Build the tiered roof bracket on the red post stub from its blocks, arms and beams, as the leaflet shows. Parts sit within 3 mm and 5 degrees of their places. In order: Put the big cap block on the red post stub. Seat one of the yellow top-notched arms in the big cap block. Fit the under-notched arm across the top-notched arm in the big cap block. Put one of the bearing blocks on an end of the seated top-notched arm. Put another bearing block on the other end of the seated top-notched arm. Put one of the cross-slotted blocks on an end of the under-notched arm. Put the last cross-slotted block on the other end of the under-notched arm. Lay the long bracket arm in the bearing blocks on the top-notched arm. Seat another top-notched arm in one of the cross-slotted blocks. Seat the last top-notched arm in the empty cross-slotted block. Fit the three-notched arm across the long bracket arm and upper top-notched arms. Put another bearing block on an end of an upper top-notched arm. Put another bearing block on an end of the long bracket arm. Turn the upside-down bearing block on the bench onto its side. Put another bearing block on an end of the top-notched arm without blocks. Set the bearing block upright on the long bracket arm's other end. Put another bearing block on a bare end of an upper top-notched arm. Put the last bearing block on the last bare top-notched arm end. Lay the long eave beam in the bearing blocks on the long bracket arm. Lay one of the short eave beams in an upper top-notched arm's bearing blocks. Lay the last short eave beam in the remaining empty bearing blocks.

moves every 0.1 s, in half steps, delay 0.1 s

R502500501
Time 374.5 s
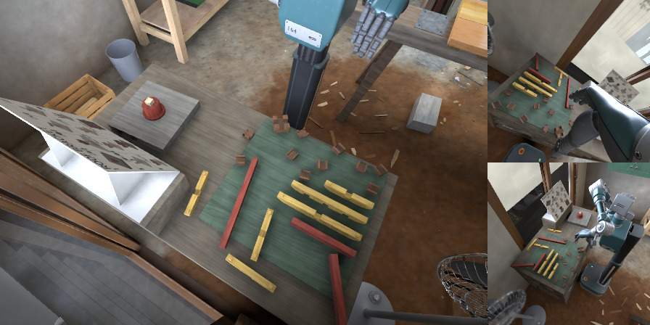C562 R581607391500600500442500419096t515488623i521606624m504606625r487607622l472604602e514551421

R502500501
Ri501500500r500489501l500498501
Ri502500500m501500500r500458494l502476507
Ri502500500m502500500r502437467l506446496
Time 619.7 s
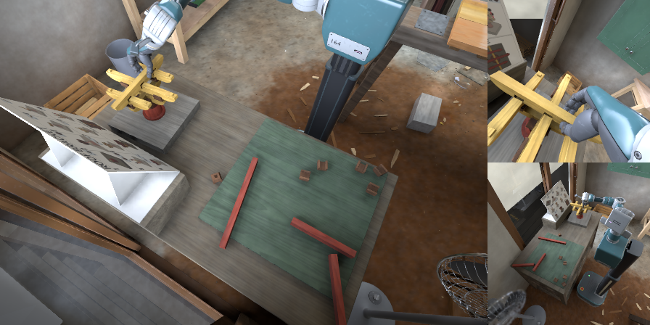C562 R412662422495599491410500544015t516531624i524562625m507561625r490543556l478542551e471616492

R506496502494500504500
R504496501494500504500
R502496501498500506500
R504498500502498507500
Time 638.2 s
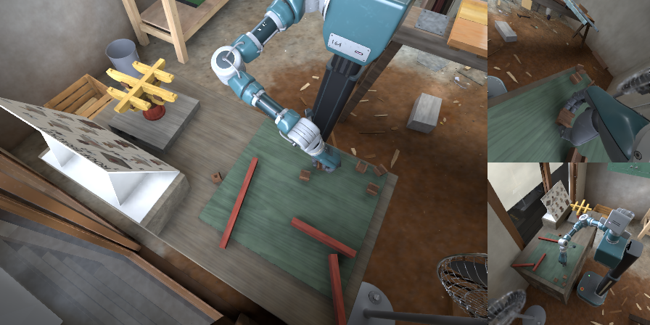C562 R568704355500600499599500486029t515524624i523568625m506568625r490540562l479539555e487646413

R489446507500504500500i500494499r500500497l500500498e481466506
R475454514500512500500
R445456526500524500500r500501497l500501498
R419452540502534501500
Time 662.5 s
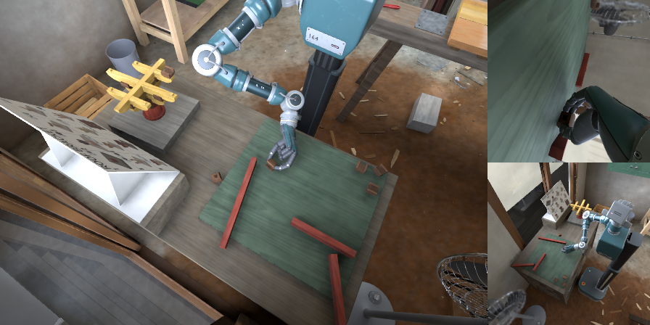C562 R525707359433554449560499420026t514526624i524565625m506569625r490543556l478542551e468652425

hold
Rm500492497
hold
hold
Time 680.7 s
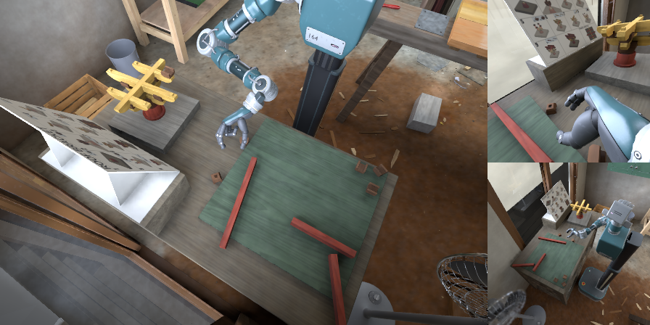C562 R489697368494565425400500508051t515514624i524580625m506580625r490540566l479539560e470673469

R503516503
R502504501498502499500
hold
hold
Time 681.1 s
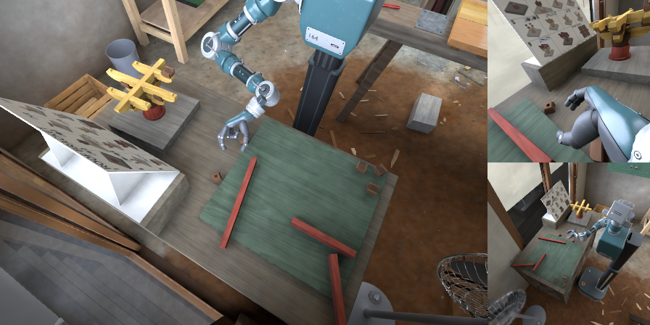C562 R489699369492563423401501511051t515514624i524580625m506580625r490540566l479539560e471674469

B498500500
B489499500
B475497501
R506496507499500502500 B463495501
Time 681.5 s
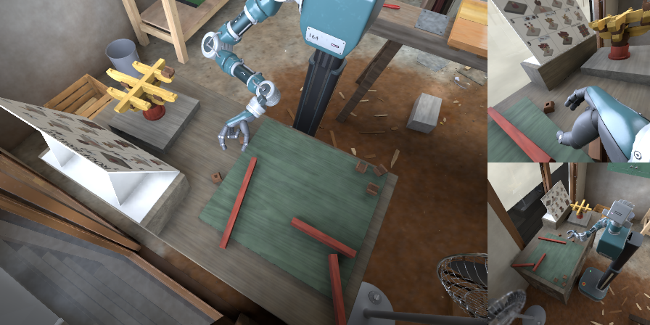C562 R491699372492564423401501511051t515514624i524580625m506580625r490540566l479539560e474674473

B459495501
B462497503
B478501499
hold
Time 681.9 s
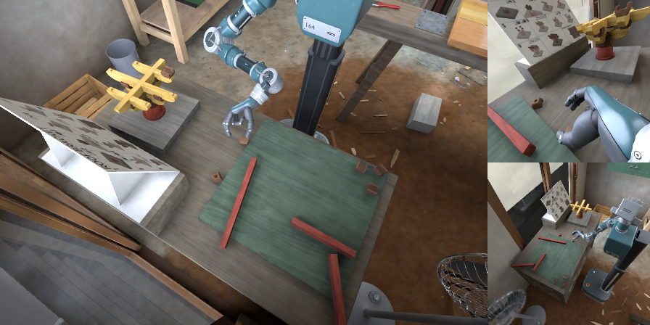C562 R496698384492563423401501511051t515514624i524580625m506580625r490540566l479539560e481676484

hold
hold
hold
hold
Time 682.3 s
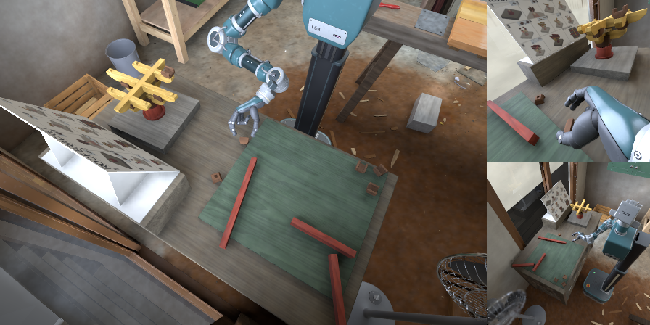C562 R497698385492563423401501511051t515514624i524580625m506580625r490540566l479539560e482675486

hold
hold
hold
R504504500
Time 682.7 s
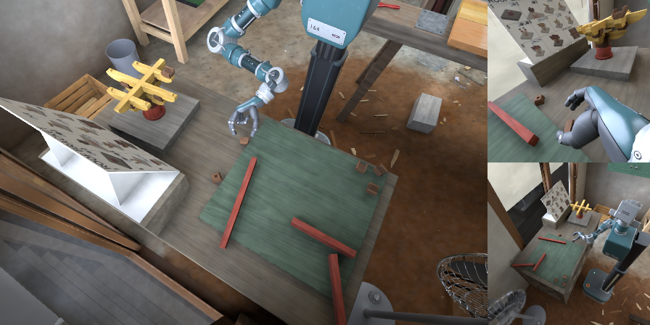C562 R497698384492563423401501511051t515514624i524580625m506580625r490540566l479539560e482675486

R501498503500500500500
R504498501
R509504499
hold
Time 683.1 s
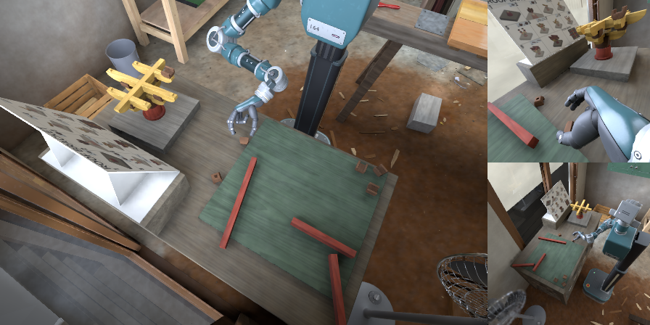C562 R497698385492563423401501511051t515514624i524580625m506580625r490540566l479539560e481675486

hold
hold
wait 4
R508504501
R511506500
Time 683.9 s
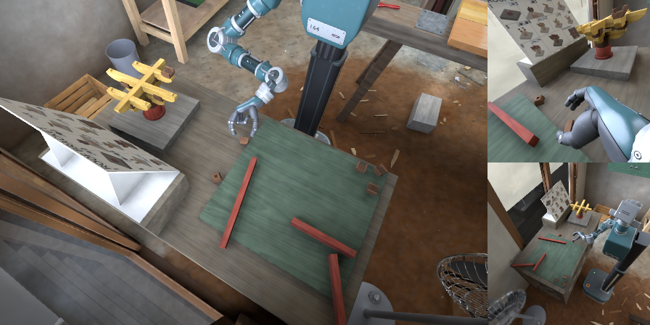C562 R497698384492563423401501511051t515514624i524580625m506580625r490540566l479539560e482676486

hold
hold
hold
R509526499503498503500
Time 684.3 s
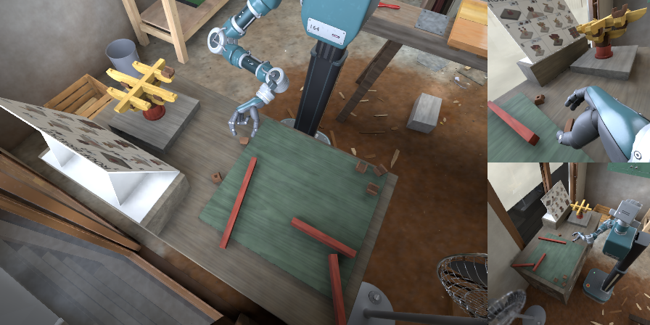C562 R498698384492563423401501511051t515514624i524580626m506580625r490540566l479539560e482676485

R511548498507496503500
R511554498
R509546499504498501500e493494495
R506528500
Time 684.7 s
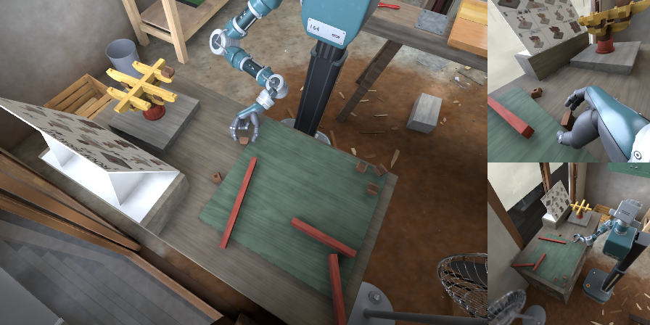C562 R499708384493566425400500509051t515514624i524580625m506580625r490540566l479539560e484678486

hold
R506504502
hold
Rt499504500i500497500m500497500
Rt499509500i500491500m500492500
Rt499513500i500488500m500488500
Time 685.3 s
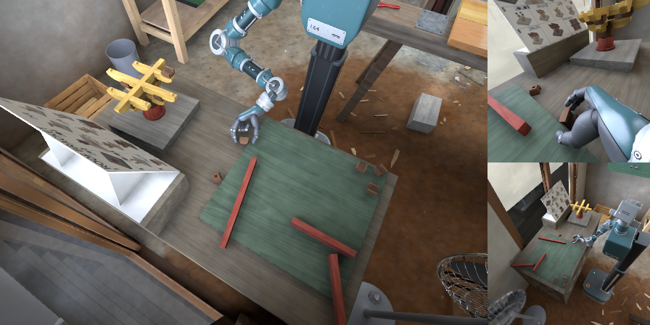C562 R499709384493566425400500509048t516515624i524579626m506578625r490540566l479539560e484678486

Rt499512500i500488500m500488500
Rt499506500i500494500m500495500
Rt498501499i500499499m500499499
Rt499506498i499498499m500497498r500500499l500501499
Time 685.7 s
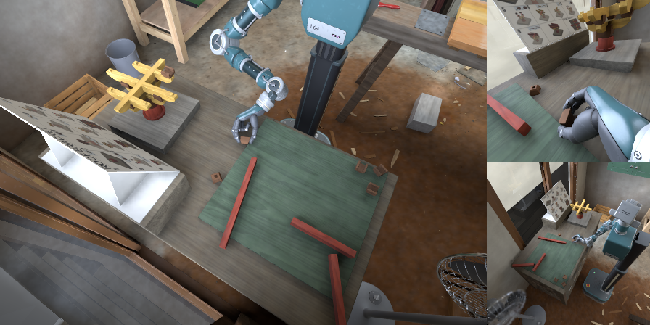C562 R499709384493566425400500510030t517523625i524568626m506569626r490540566l479539560e484678486

Rt499511497i499495499m500495498r500500497l500500497
R506500500i499495499l501500497
R506480500t499508499r500500497l501500497
R503462499502500501500r500500497l501501497
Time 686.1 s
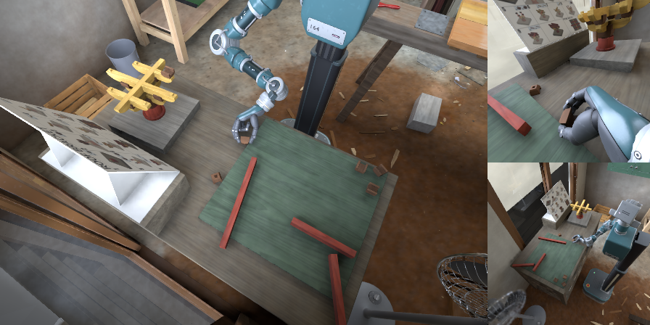C562 R499709384493566425400500509029t516524624i524568625m506569625r490540563l479539557e484677486

R490462498511500500500t501508499
R477474500520500499500t501509498i500497499r500500497l500500498
R464480499530500499500l500500498e461460473
R456484498537500497500r500501497l500500498
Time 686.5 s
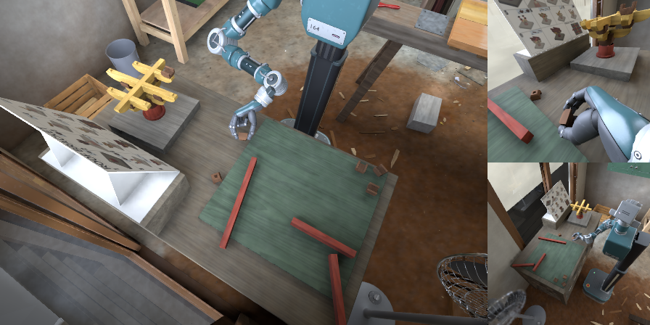C562 R493701384494575435400500510029t516524624i524568625m506569625r490540560l479540554e479673482

R454486498542500497500
R461488500542500497500r500501498l500501498
R474492507542500497500r500501498
R484496513542500497500
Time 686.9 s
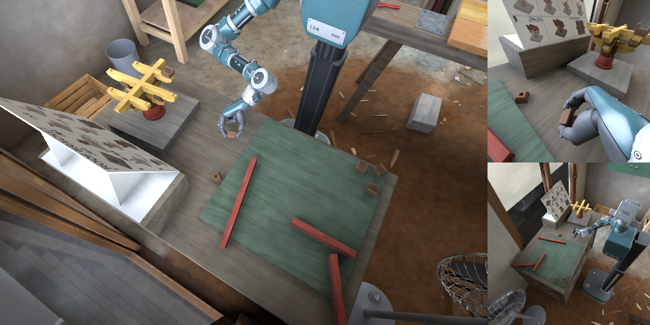C562 R485699385496590457401500510029t516524624i524568625m506569625r490541557l479540552e475668475

R496500522542500497500r499501499l500501499e489478462
R509504527540500496500e485470460
R523510530540500496500e461428449
R527512536540500496500t501510498i499495500m500495499r500501500e449390438
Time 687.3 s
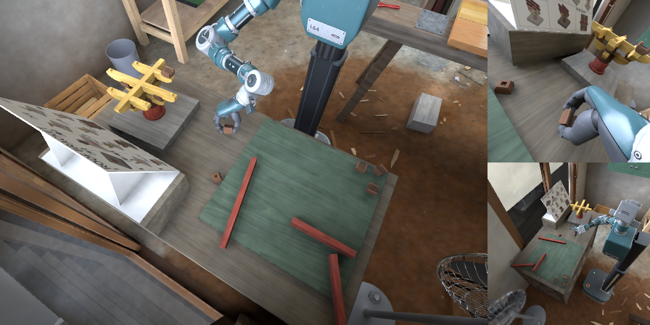C562 R484700390500599485400501510029t516524624i524568625m506569625r490542556l478542551e471660466

R522512545541504498500t501511497i499495499m500494498e458390441
R521510546539506500500t501512497e477412448
R517510534528504500500e490446464
R509512521516502502500e496474483
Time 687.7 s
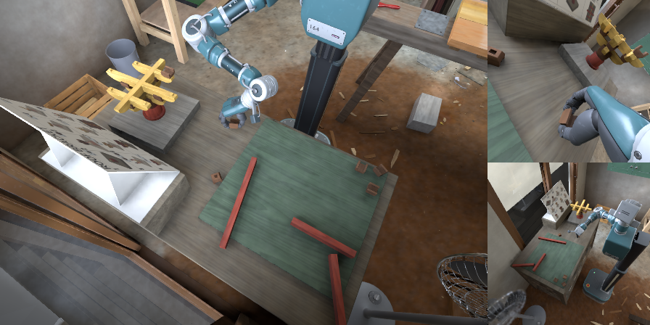C562 R489703398502600510401501510029t517524624i524568625m506569625r490542556l478542551e465643456

R505512510508502501500t500510498m500495499e499486491
R505508504506502500500t500508499i500496500m500496499e498486493
Re498488495
hold
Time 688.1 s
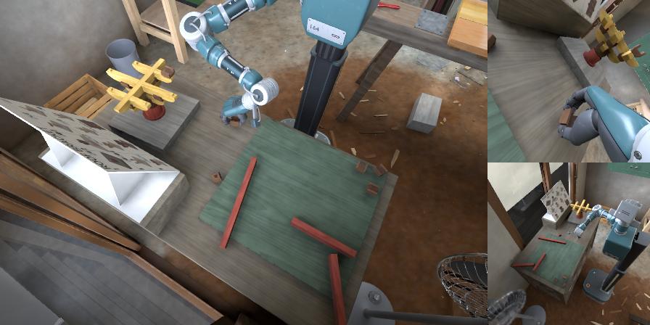C562 R489704401502599516401500511029t517524624i524568626m506569625r490543556l478542551e465641454

hold
hold
hold
R508504501
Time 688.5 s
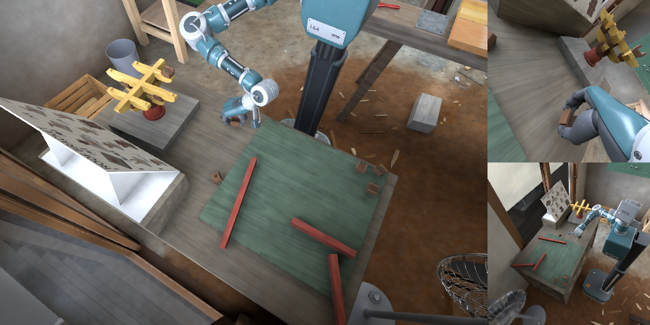C562 R489704400502599516401500511029t516524625i524568626m506569625r490543556l478542551e465641454

R507510503
R509514504e496490499
R507514503500500500500e497488497
R508510501e497488497
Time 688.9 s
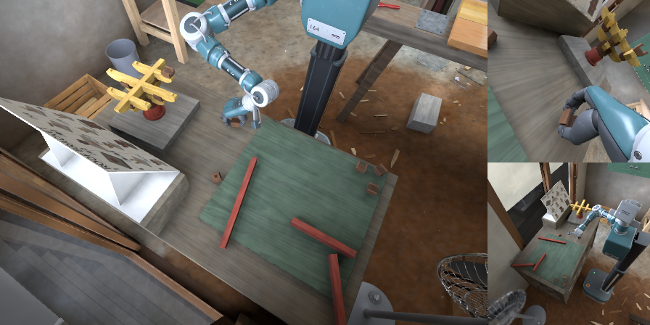C562 R489706401502599516401501511029t516524625i524568626m506569625r490543556l478542551e465640453

R508512501e497488497
R506512500e498488495
R506514500500500500500e500492496
R506514500e500492496
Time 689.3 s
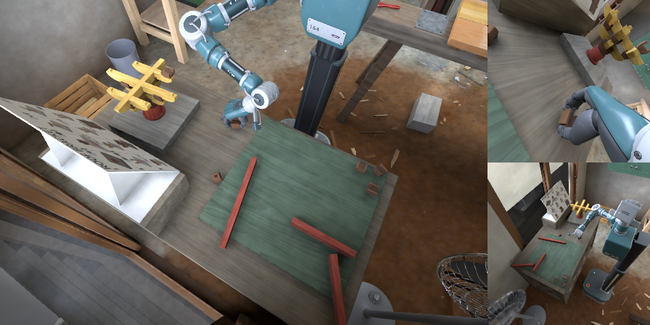C562 R490708400502599515401501511029t516524625i524568626m506569625r490543556l478542551e465638452

R506512502e500490496
R507510503e499492497
hold
hold
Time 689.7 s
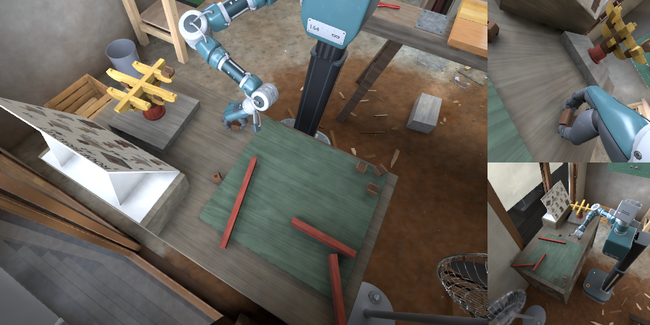C562 R490711401502599515401501511029t516524625i524568626m506569625r490543556l478542551e465637451

R506502502
hold
Rt500504499i500498499m500498499
R506500502t500501500i500500501m500499500
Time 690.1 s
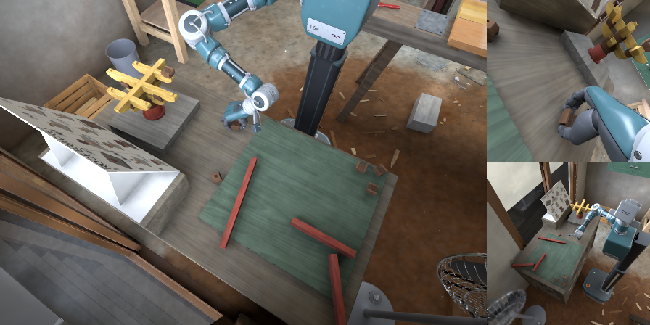C562 R490711401502599515401501511029t516524625i524568626m506569625r490543556l478542551e465637451

Rt500499500i500501500m500501500
R506502502t500499500i500502500m500502500
Rt500498500i500502499m500503500
Rt500497500i500503500m500503500
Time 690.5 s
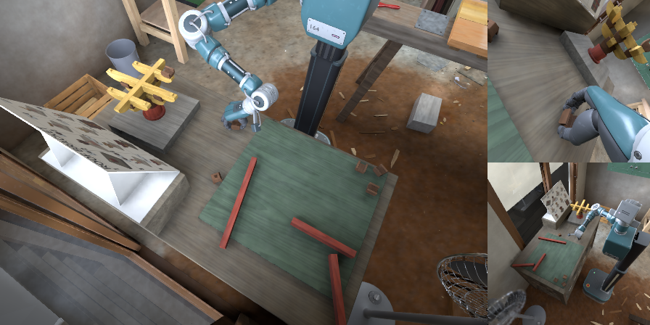C562 R490711401502599515401501511033t516522625i524570626m506571625r490543556l478542551e465637451

R506486500t499492500i500509500m500508500r500499502l500499503e494480498
R505458498t499490500i500512500m500511500r500498506e491462496
R501446498499494502500m500508500l501498506
R496454500497484501500l501499503
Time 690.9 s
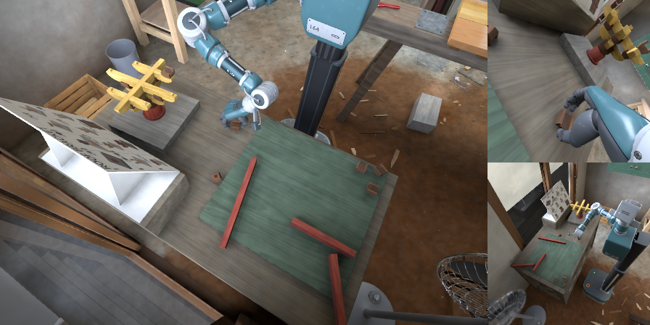C562 R489705400502599515401500510052t516513625i524580626m506580625r490541560l478541553e464632451

R485468505498470499500r500500502
R472474506496456499500r500500502l500500502
R465480508496444500500r500500502
R466482506494440500500r500500502e473460588
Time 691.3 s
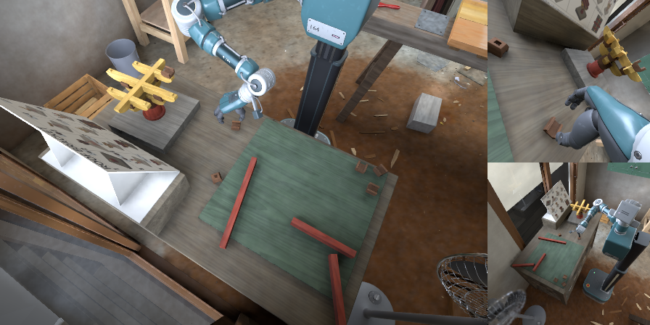C562 R484697401499599512401501484056t515511625i524582626m506582625r490540563l478539557e459624462

R474486505494440498500r500500502l500500502
R484488503494440498500
R497492503496440499500
R507492503495440496500l501500501
